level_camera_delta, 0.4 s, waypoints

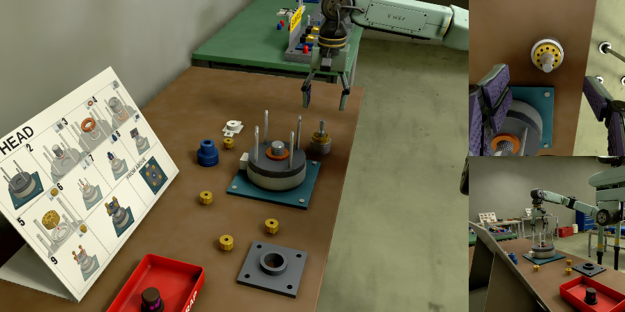R 224 500 1010, 0 100 0, 95 0 -31, 77. Base. Camera 643, 0 55 84, 100 1 0

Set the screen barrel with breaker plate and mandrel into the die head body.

R504520503500500500500 B500500500
